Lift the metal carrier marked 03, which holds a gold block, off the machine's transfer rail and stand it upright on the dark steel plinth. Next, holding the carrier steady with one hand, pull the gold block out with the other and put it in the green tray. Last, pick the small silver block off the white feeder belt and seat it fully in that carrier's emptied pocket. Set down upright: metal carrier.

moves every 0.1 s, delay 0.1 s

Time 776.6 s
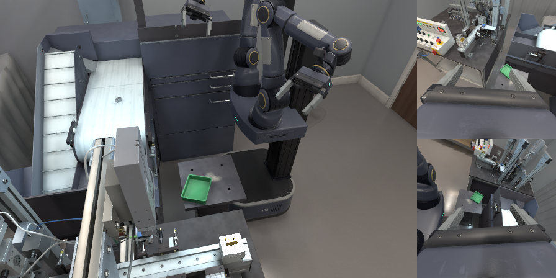C542 R486608545496555417413457475110e556586631 L565625429431555452448510585110e560582519

hold
Le505500504
Le514501509
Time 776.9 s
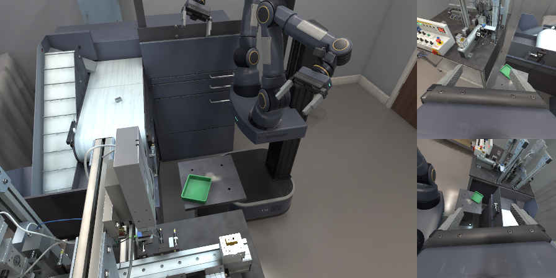C542 R486608545496555417413457475110e556586631 L565625429431555452448510585110e560582519

Le520503513
R501499500 Le523504514
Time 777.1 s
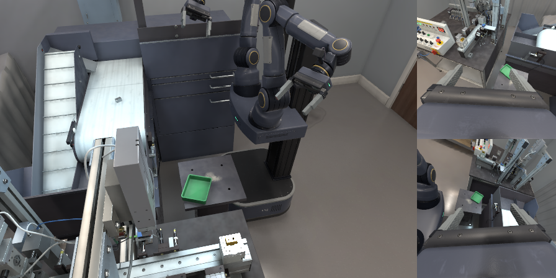C542 R486609545496555417413457475110e556586631 L565625428431555452448510585110e563582521

Le523504513
L499501497500499500488e520503511
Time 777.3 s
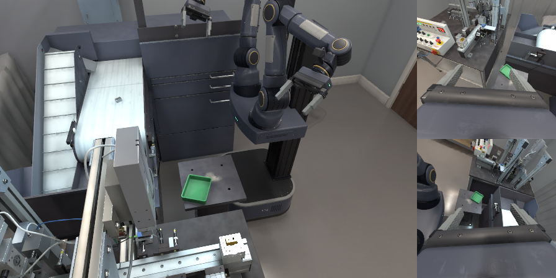C542 R486608545496555417413457475110e556586631 L565625429431555452448510585110e567583524

L494505490500495500500e509502505
L486510481500491501500e497500500
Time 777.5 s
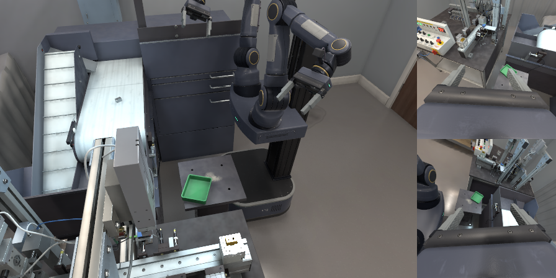C542 R486608545496555417413457475110e556586631 L565625428432554451448510585098e572583526

L477517470500486501500
L472521462500483502500
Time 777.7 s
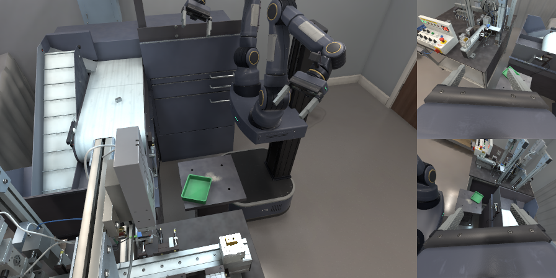C542 R486608545496555417413457475110e556586631 L562628423435554446441509580098e571584526

L470523458500481502500e497496488
L469524457500480502500
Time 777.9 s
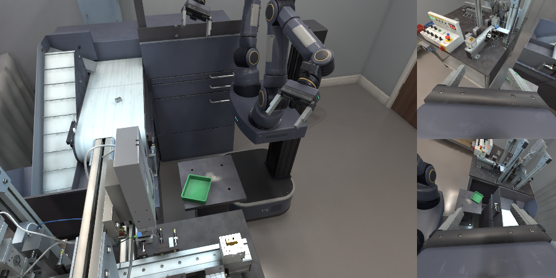C542 R486608545496555417413457476110e556586631 L556633415442553439432508572098e569583524

L469524458500479502500
L469525458499479502500
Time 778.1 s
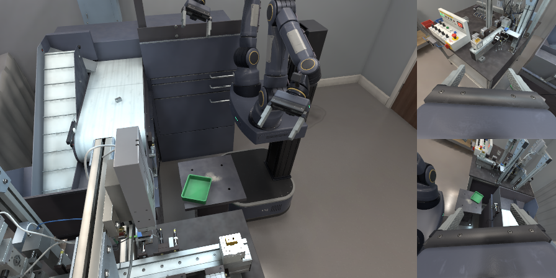C542 R486608545496555417413457476110e556586631 L549637406450553431422507562098e570582521

L470524458499480502500
L470524459500480502500
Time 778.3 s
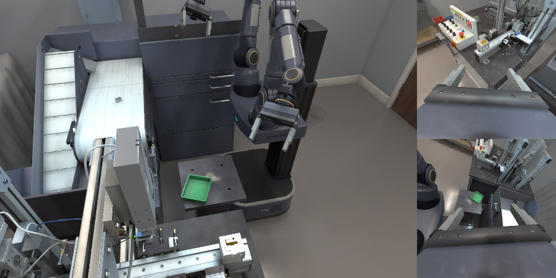C542 R486608545496555417413457476110e556586631 L543643397460552425414507550098e570580514

L470524459500479502500e521496433
L470524460500479502500e523502421
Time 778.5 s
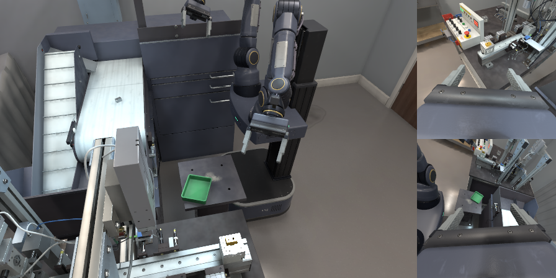C542 R486608545496555417413457476110e556586631 L537648388470552420408505538098e571579504

L469524460500480502500
L469522459499480502500
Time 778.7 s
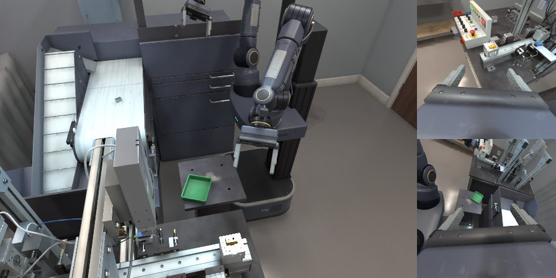C542 R486608545496555417413457475110e556586631 L531653380482552416403504524098e576579489

L468523459499480502500
L469524460499480502500
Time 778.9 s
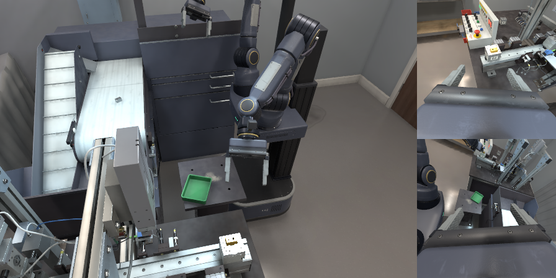C542 R486608545496555417413457476110e556586631 L525657372493551414401503510098e577582471

L470524461500481502500
L474525463500482502500
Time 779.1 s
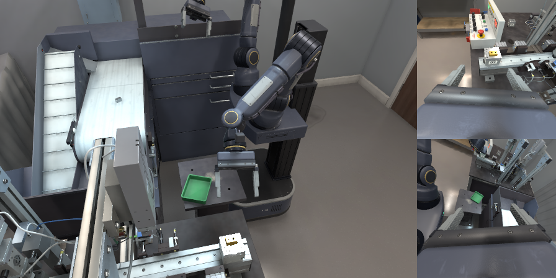C542 R486608544496555417413457476110e556586631 L519662363504551414400502496098e574590454

L484527467499487502500
L493526473499493501500
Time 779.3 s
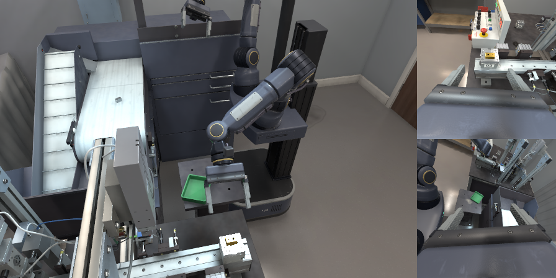C542 R486608544496555417413457476110e556586631 L514668355514552416401501484098e568599441

L499520481
L502513488
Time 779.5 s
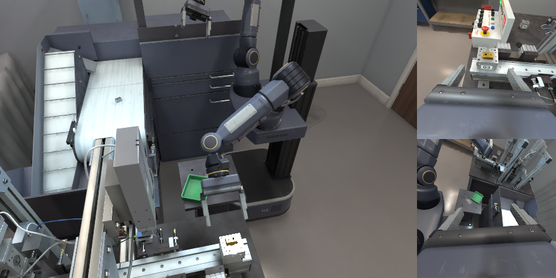C542 R486608544496555417413457475110e556586631 L513673350517551416402500480098e564605434

L502506495
hold
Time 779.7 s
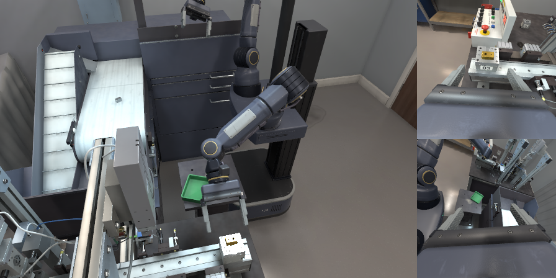C542 R486608544496555417413457475110e557586631 L513676348517551416402500480098e563608432

hold
hold
hold
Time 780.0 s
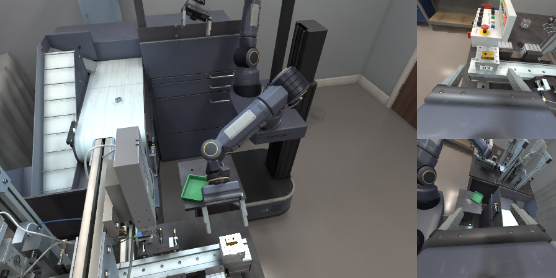C542 R486608544496555417413457475110e556586631 L513676348517551416402500480098e563608432

L502498501
L502497501
hold
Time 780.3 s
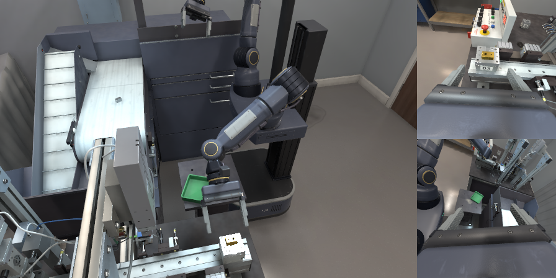C542 R486608544496555417413457475110e556586631 L513676348517551416402500480098e563608432

hold
hold
L502503495500500500486
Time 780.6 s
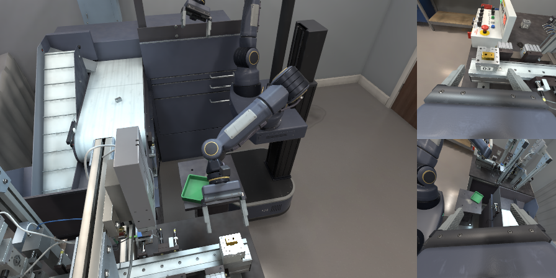C542 R486608544496555417413457475110e556586631 L513676348517551416402500480098e563608432

L503507488
L504511482500499500500
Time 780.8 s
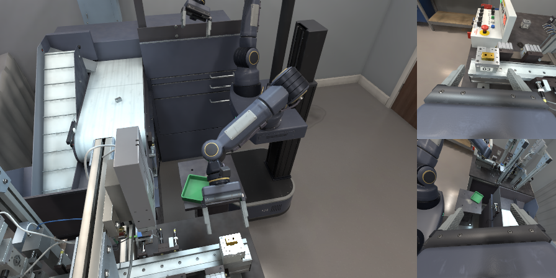C542 R486608544496555417413457475110e556586631 L514676346517551416402500480097e563608432

L504512481
L503510484
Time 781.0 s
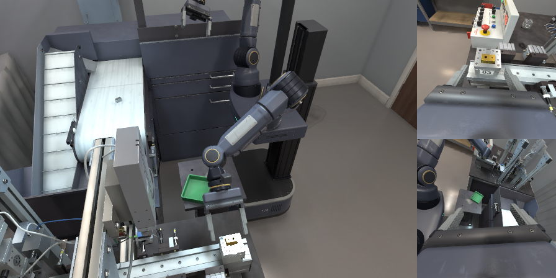C542 R486608544496555417413457475110e556586631 L514679342518551416402500479084e562611430

L503507488
L502503494
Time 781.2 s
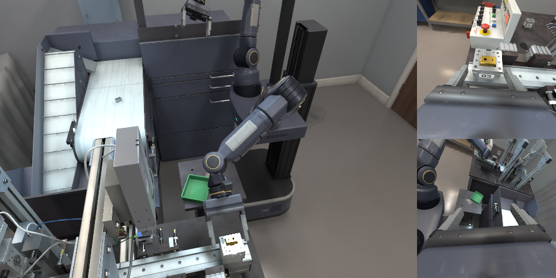C542 R486608544496555417413457475110e556586631 L515681339518551416402500479084e562614428

hold
hold
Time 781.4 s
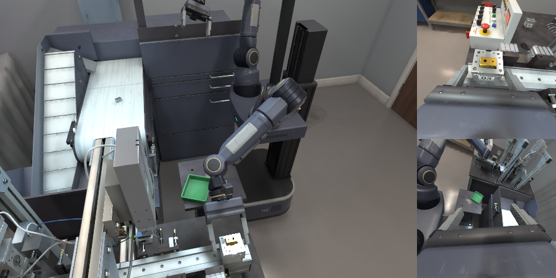C542 R486608544496555417413457475110e556586631 L515682338518551416402500480084e561615427

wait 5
L500498501500500500460
L500498501500500500460
L500499502500500500460
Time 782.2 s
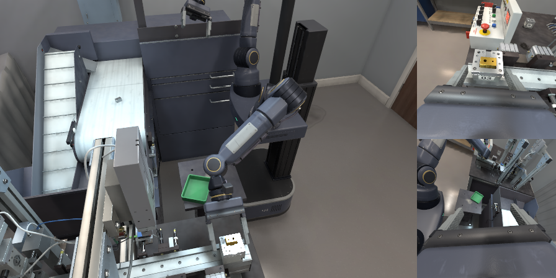C542 R486608544496555417413457475110e556586631 L515682338518551416402500480084e561615427

hold
L501499501500500500460
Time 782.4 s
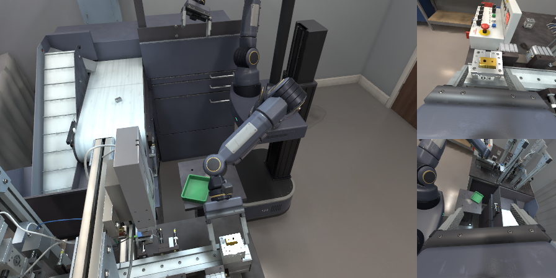C542 R486608544496555417413457475110e556586631 L515682338518551416402500480076e561615427

L501498500500500500460
L501498500500500500490
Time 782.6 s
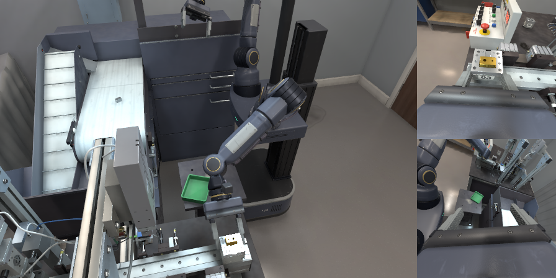C542 R486608544496555417413457475110e556586631 L515682338518551416402500480060e561615427

L501499501499500500490
L501494501499500500490
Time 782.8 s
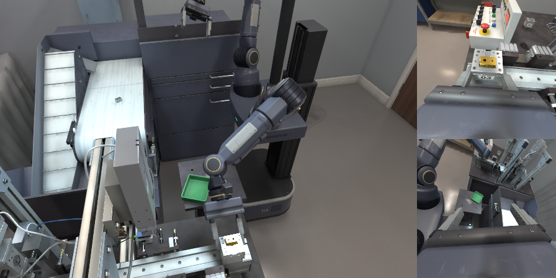C542 R486608544496555417413457475110e556586631 L515682338518551416402500480060e561615427

L501485501
L501475504501500501500
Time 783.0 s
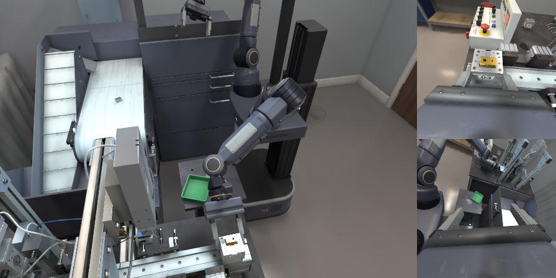C542 R486608544496555417413457475110e556586631 L515682338518551416402500480060e561615427

L500468511502500501500
L499470515503500501500
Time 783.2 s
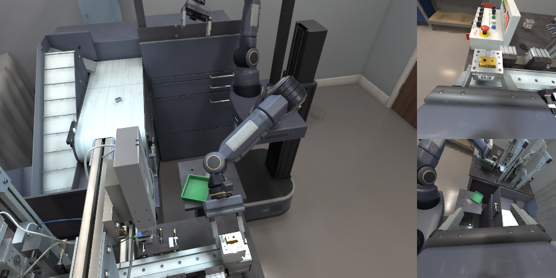C542 R486608544496555417413457475110e556586631 L515678338518552416402500480060e562613429

L499477514503500500500
L500487509502500500500
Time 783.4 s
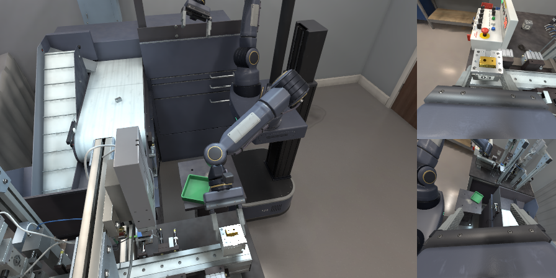C542 R486608544496555417413457475110e557586631 L515672341517554418402500480060e563609431

L500494505
hold
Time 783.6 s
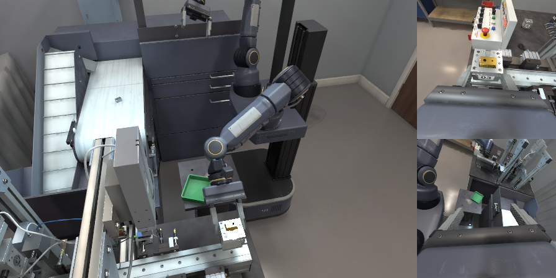C542 R486608544496555417413457475110e556586631 L514670343517556419402500480060e564607433

hold
hold
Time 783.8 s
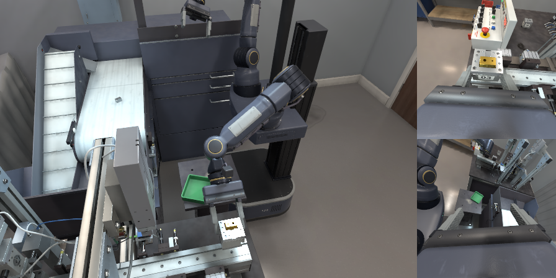C542 R486608544496555417413457475110e556586631 L514670343517556419402500480060e564607433

hold
L501501509499503500500
L502506519499508500500
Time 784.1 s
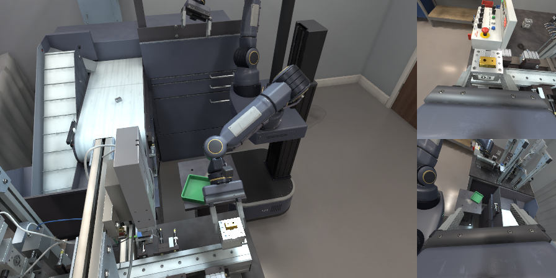C542 R486608544496555417413457475110e556586631 L514670343517556419402500480060e564607433

L504512532499513500500
R502501501500500500460 L505517541499517500500e520481518
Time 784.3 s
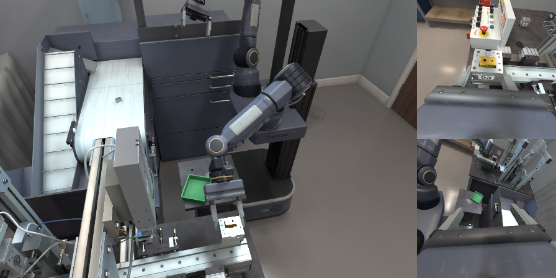C542 R486608544496555417413457475110e556586631 L514671346513556418401500485060e566605435

R503507496500500499460 L504521547500519500500
R506515488500501498460 L504521547500519500500
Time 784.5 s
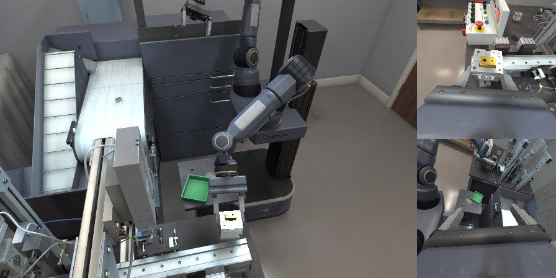C542 R486609544496555417413457475110e557586631 L515675354503555417400500497060e570601439

R509526479500501497500 L504521547500519500500
R512535471501501496460 L505522549500520500500
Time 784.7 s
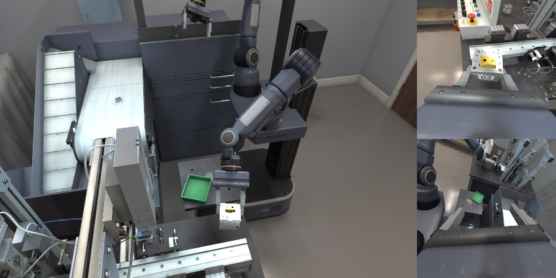C542 R487611542497555417413458476100e556586631 L515679364491555417401500510060e573597443

R513539468501501495460 L504522548500520500500
R513540467501502494467 L504523548500520499500
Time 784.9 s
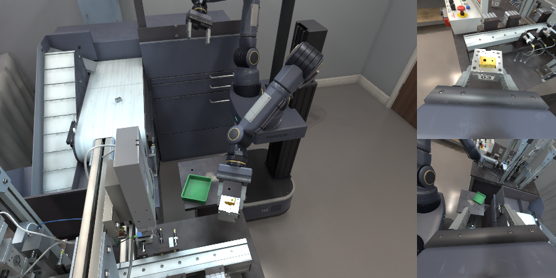C542 R489618536498556417411461476071e555586630 L516684374480556419403500525060e575594446

R514540467501502495500 L504524548500520500500
R514540467501501495500 L504524546500519500500e516508492
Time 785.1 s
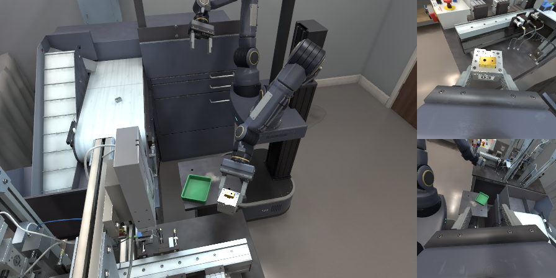C542 R492627529499557418409465477070e551585628 L517690384468556424408500539060e577594448

R514542466501501495500 L503525546500520500500e518513486
R513541467500502495500 L503524542499520500500e519517482
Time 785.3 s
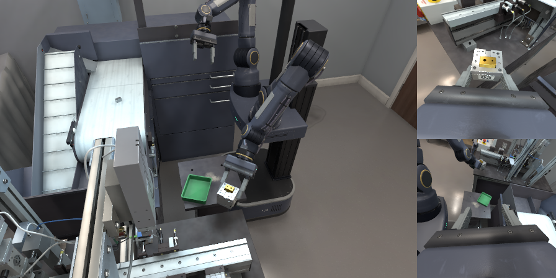C542 R495635522501558418408468477070e547584625 L517695393458557429414500551060e580595447

R513541467500502495500 L503525541499520501500e520522479
R513540467501502495500 L503525539499520501500e522526477
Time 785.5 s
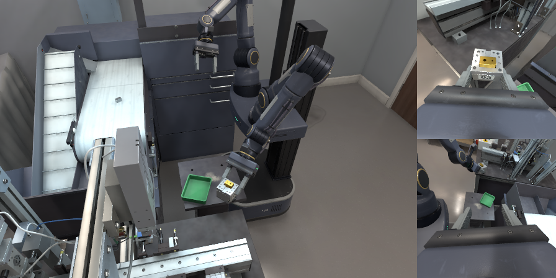C542 R497644515502558419407472478067e542582620 L518700402449557436422500563060e584598443

R513541466501501495500 L503525538500520500500e524530478
R513541466501501494500 L503526538500520500500e526534478
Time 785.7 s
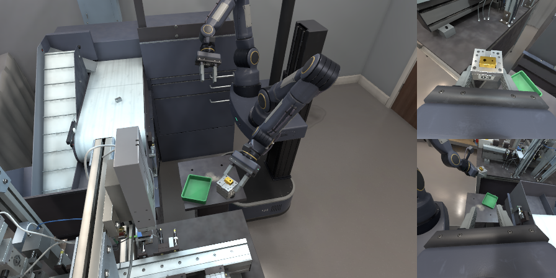C542 R500652508503558419405476479039e535582614 L518706410440556443432500573060e588603439

R513540467501502494500 L503526538499520501500e525537479
R513538468500502495500 L504526537499519501500
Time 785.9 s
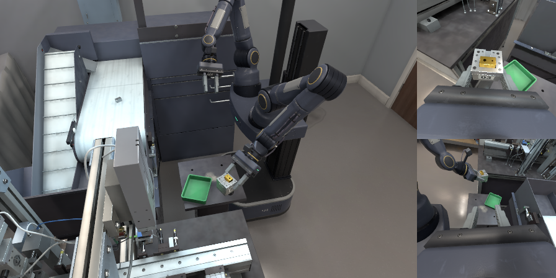C542 R503661500505559419404480479038e527582606 L518712418433557453443500582060e594610434

R510532474500501496500 L503521531499516500500
R507524481500501497500 L503516524500512500500
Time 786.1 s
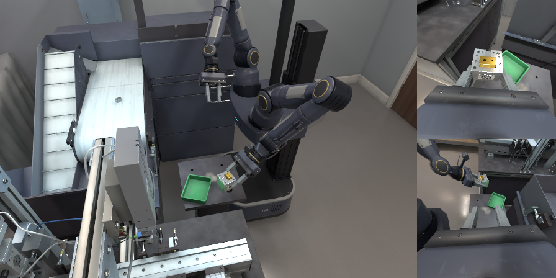C542 R506669493506559420403484480038e518585599 L519718426426556463455500589060e599618430

R506520483500501498500e465519485 L502513521500511500500
R507520483500501497500 L503514520500510501500
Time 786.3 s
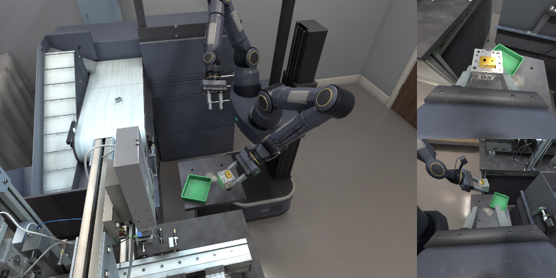C542 R507675489507560420403486481038e511588595 L519721431423556469463500593060e601622428

R510526477500501496500 L503518522499513501500
R512533471500501496500 L504523525500515500500
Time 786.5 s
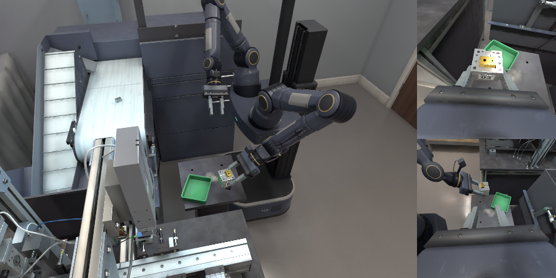C542 R509679485508560420402488481038e505592591 L519725435421556475470500595060e603627427

R512537467500502496500 L504528520500511500500
R511539468501502495500 L502531512
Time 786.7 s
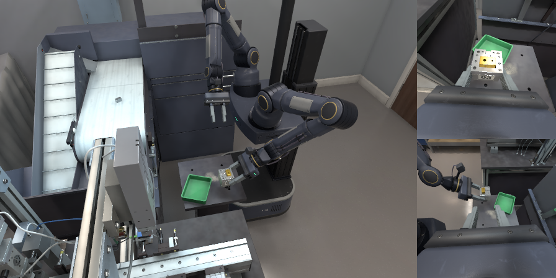C542 R512686479510560420402491482038e507593578 L520730439419556484481500598060e606633426

R511538469501502495500 L501527506
R510532473500501496500 L501519502
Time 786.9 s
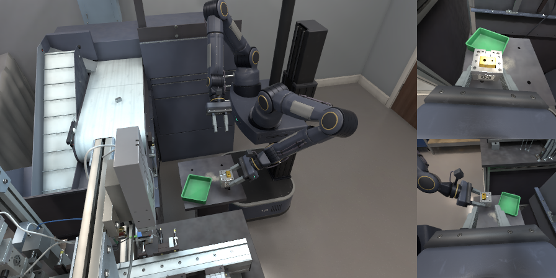C542 R514694472511560421402495483038e508596566 L520736442418556487484500599060e607641423

R508523481500501497500 L501511501
R506515488 L500508501500500501514
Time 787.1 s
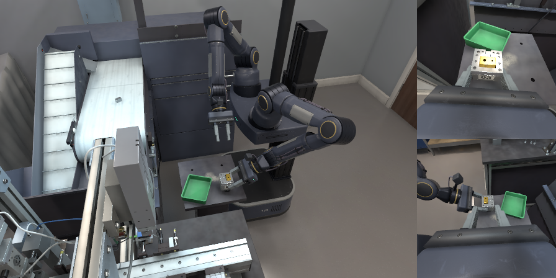C542 R516702466512560421401498484038e508601556 L520741442418556487484500599060e607647422

R503507495 L500504501500500501507
hold
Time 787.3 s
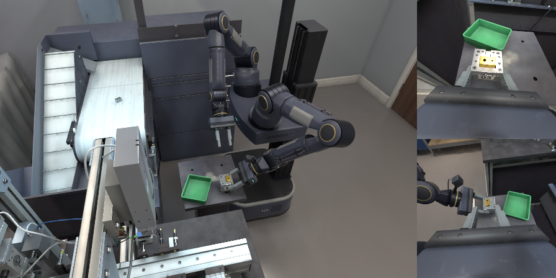C542 R517705463513560421401500484038e509604552 L520743442418556487484500599060e608649421

hold
hold
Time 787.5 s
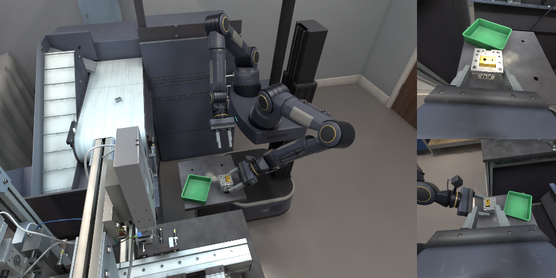C542 R518706463513560421401500484038e509604551 L520744442418556487484500599074e608650421

hold
hold
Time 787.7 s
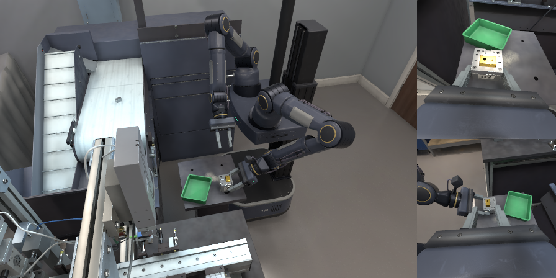C542 R518706463513560421401500484038e509604551 L520744442418556487484500599067e608650421

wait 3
R501498501
hold
hold
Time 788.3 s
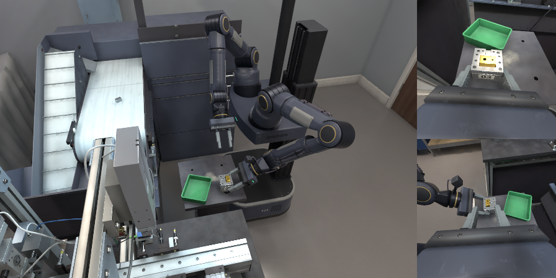C542 R518706463513560421401500484038e509604551 L520744442418556487484500599067e608650421

hold
R501505496
R501511489 L501499501500500500460
